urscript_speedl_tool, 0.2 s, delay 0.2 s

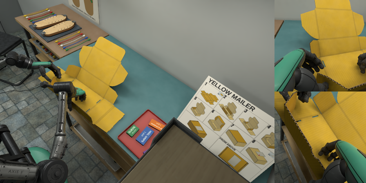R -261 802 559, -6 98 -18, 18 19 97, 70, tips 15 6 125, 21 86 126, 4 97 123, -12 85 122, -27 86 110. L -390 770 701, 55 74 -38, -60 4 -80, 33, tips 14 -22 125, 21 -70 125, 4 -70 126, -12 -70 121, -27 -72 109. Base. Camera 826, 7 76 64, 100 -10 0

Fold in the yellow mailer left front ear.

speedl(in_tool([0.000, 0.000, 0.000, 0.00, 0.00, 0.00]), a=5) # right
rq_move(75) # right
set_thumb([0.000, 0.000, 0.000]) # right
set_index([0.000, 0.000, 0.000]) # right
set_middle([0.000, 0.000, 0.000]) # right
set_ring([0.000, 0.000, 0.000]) # right
set_little([0.000, 0.000, 0.000]) # right
speedl(in_tool([0.104, 0.026, 0.115, -0.40, 0.01, -0.34]), a=5) # left
rq_move(174) # left
set_thumb([0.000, 0.000, 0.000]) # left
set_index([0.000, 0.000, 0.000]) # left
set_middle([0.000, 0.000, 0.000]) # left
set_ring([0.000, 0.000, 0.000]) # left
set_little([0.000, 0.000, 0.000]) # left
set_base([0.000, 0.000, 0.00])
